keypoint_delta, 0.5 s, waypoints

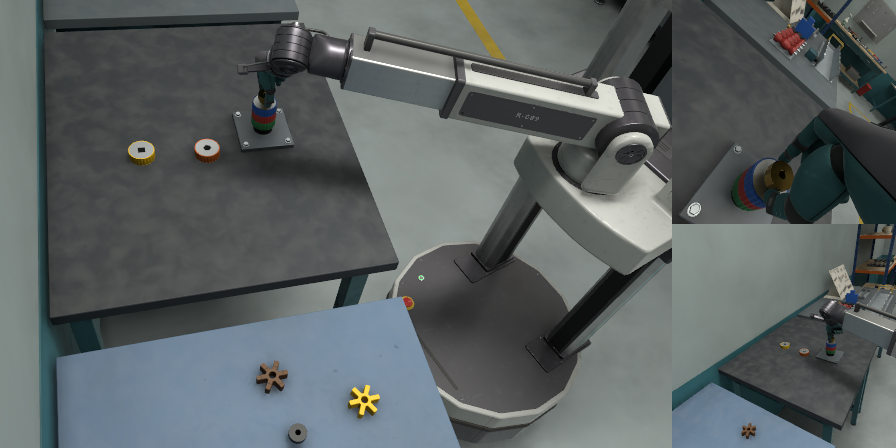R -16 904 1035, 0 100 -1, -27 1 96, 13, tips 13 22 122, 15 68 123, 7 33 79, -8 29 71, -16 30 61. Base. Camera 1015, 12 78 61, 99 -15 0

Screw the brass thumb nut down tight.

R499500497529499528472499477t502503500i500500500m499503508r499502506l499503509 B500500500
